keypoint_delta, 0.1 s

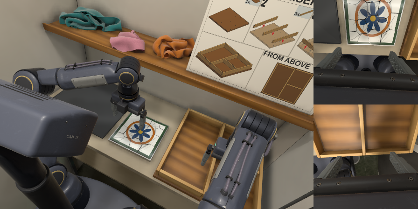R 274 544 277, 0 100 0, 91 0 -41, 110. L -46 551 466, 0 100 0, 88 0 -47, 110. Base. Camera 717, 8 70 71, 99 -12 0

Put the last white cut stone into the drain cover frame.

R500500500500500500500500500 L501499497500500501500499501
